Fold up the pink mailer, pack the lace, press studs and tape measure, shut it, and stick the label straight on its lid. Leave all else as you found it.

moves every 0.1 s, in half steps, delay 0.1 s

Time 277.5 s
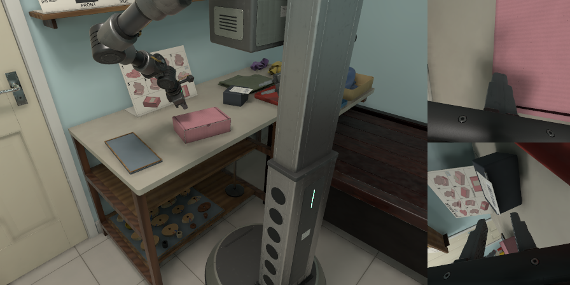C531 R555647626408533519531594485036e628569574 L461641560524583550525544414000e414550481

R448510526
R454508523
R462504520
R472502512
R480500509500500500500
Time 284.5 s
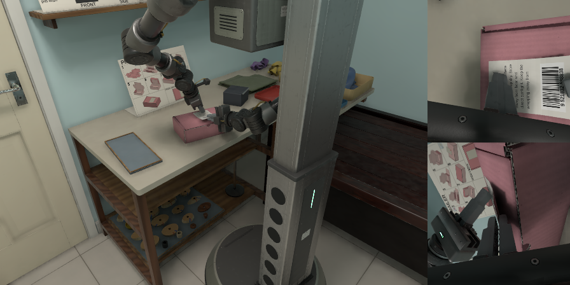C531 R487649550436527572513596475004e582596507 L480651570532586539522533408000e432556498

R500500500500500500505
R499496501
R499492501
hold
R500498500
R507498496
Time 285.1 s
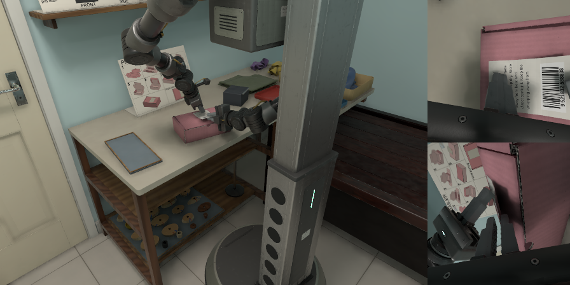C531 R487648550436527572513596475008e583596507 L480651570532586539522533408000e432556498

R515494487e514502497
R523490475e524502492
R530484468500500500523e533500485 L500508500
R540472461e548498482 L500502500
R550458462500500500540e559496484 L500494497
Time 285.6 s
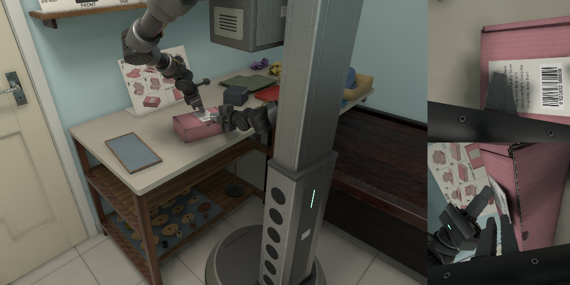C531 R492646545436527572513596475009e588596505 L480651570532586539522533408000e432556498

R556452478501500501532e568496495 L507488484
R555448500501500501540e568496509 L515486470
R556446514501502501528e567494519 L519496463
R554446518500500500533 L519506463
R551452518 L511514477
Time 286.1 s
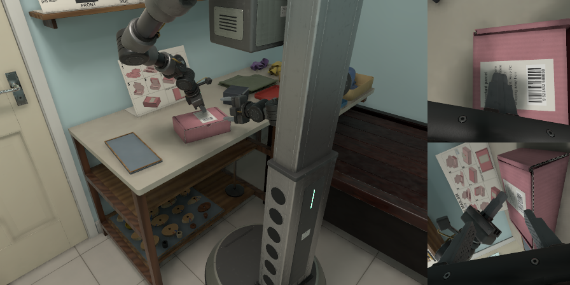C531 R506633541437527572513596475080e605595505 L483649565532586539522533408000e429556495

R544458517 L504516493
R527474512 L500514500
L500512500
hold
L499508499
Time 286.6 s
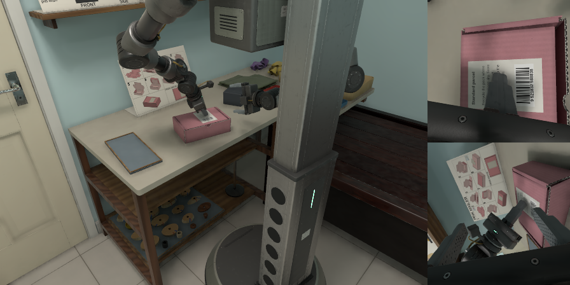C531 R515624544436527572513596475100e616593509 L484651562532586539523534409000e429558493

L500500500
L501492496
L508488483
L515486467
L520496458
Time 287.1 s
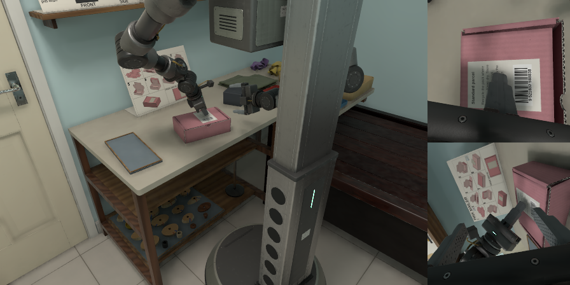C531 R515625544436527572513596475100e616593509 L485649560532586539523533408000e427558491

L519506460e492506485
L512514476e498504493
L504514493e504506498
L501514499e507508498
L500512500e506506500
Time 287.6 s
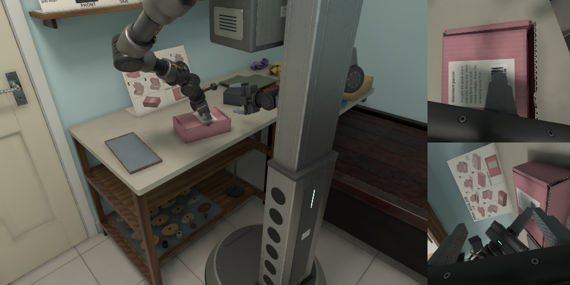C531 R515625544436527572513596475100e616593509 L488651553532586539522533408000e426559488

L500512500e507506501
Le506506500
hold
hold
hold
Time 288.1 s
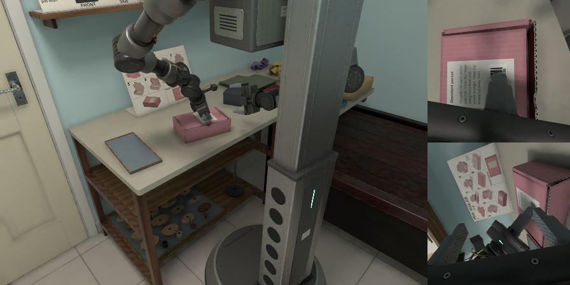C531 R515625544436527572513596475100e616593509 L488651553532586539523534409000e427559488

L500484500
L494458497497502500518
L477442489
L460446473500500500540
L444450461
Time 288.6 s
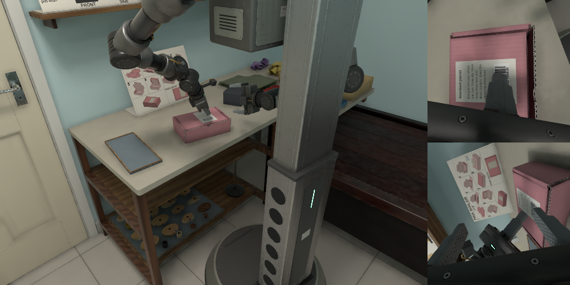C531 R515625544436527572513596475100e616593509 L487645552532587538522532408000e422555487

L436456454500500500540
L434460457500500500534e445458448
L435464458500500500540e449456449
L435464458500500500527
L435466458499502499529
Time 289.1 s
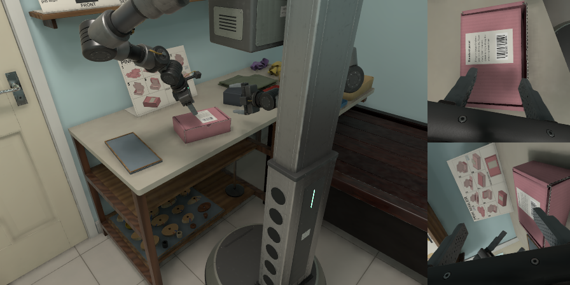C531 R514625544436527572513596475100e616593509 L470633541531587539522533408071e408545474

L442468462
L452472469500500500500
L472484480
L491494495
hold
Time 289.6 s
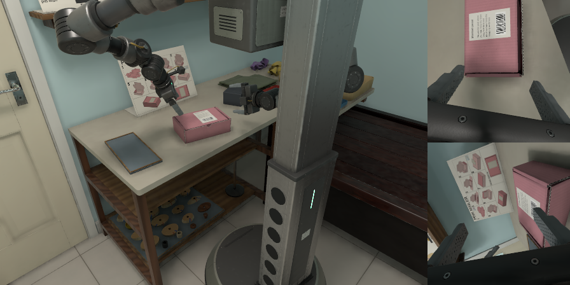C531 R514625544436527572513596475100e616593509 L457625532532587539522533408100e400537462

hold
hold
hold
hold
hold
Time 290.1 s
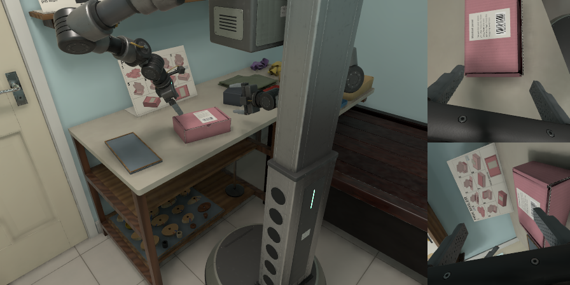C531 R515625544436527572513596475100e616593509 L457625532532587539522533408100e400537462

L500500500
hold
hold
hold
hold
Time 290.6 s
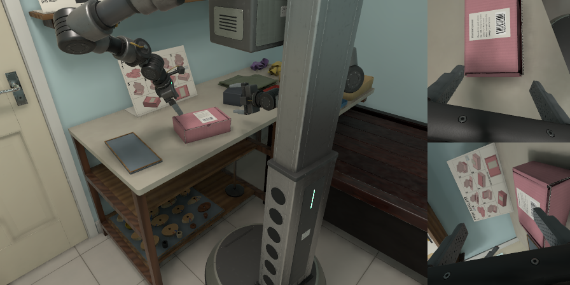C531 R515625544436527572513596475100e616593509 L457625532532587539522533408100e400537462

hold
hold
hold
hold
